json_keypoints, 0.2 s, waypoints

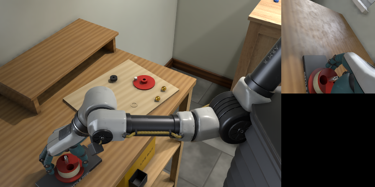R 566 -175 860, 0 0 -100, 100 5 0, 72, tips 15 3 125, 24 90 126, 6 90 126, -10 41 61, -22 40 55. Camera 433 301 1548, -9 -73 -68, -99 12 1
{"arm": {"points": [565.7, -175.7, 980.4, 519.7, -177.4, 860.4, 611.9, -173.1, 860.5], "thumb": [15.3, 2.7, 124.6], "index": [24.1, 89.9, 125.6], "middle": [5.9, 90.2, 125.5], "ring": [-10.0, 41.2, 60.7], "little": [-21.8, 40.1, 55.0]}}

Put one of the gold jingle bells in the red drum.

{"arm": {"points": [566.2, -175.7, 989.9, 520.4, -177.4, 869.8, 612.3, -173.2, 870.0], "thumb": [15.3, 3.6, 124.6], "index": [24.1, 90.8, 125.5], "middle": [5.9, 89.8, 125.6], "ring": [-10.0, 39.1, 64.1], "little": [-21.2, 39.1, 59.0]}}
